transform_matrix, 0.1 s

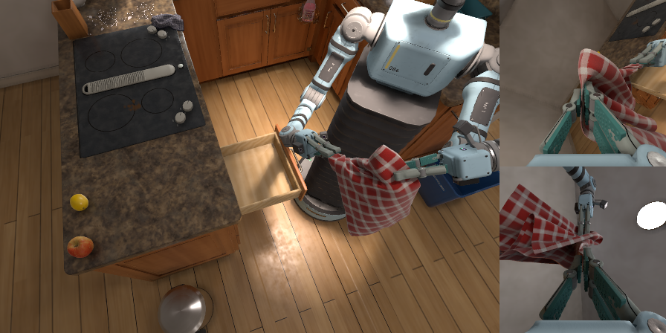R 482 -121 1286, 41 65 64, -42 -49 76, 2. L 551 25 1426, 50 -80 -34, -68 -11 -72, 3. Camera 923 -159 1970, -39 -20 -90, -45 89 0
right matrix: -0.813 -0.417 0.407 0.482 0.579 -0.494 0.649 -0.121 -0.070 0.763 0.643 1.286; gripper: 0.002
left matrix: -0.538 -0.681 0.497 0.551 -0.593 -0.114 -0.797 0.025 0.600 -0.723 -0.342 1.426; gripper: 0.003

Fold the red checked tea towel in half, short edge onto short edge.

right matrix: -0.812 -0.418 0.407 0.481 0.579 -0.493 0.649 -0.121 -0.071 0.763 0.643 1.286; gripper: 0.000
left matrix: -0.538 -0.679 0.499 0.551 -0.594 -0.115 -0.796 0.025 0.598 -0.725 -0.341 1.427; gripper: 0.000
